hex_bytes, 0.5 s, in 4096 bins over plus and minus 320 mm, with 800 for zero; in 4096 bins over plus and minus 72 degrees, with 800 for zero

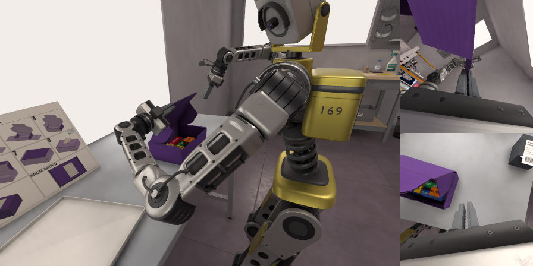R 21 226 982, -45 89 8, -7 -13 99, 7. L -116 203 720, 55 -15 82, -63 -72 30, 2. Base. Camera 438, -1 40 92, 100 3 0

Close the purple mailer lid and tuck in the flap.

82880B7C589371759EEBE81E7207FC8C0802B85FFF800800800
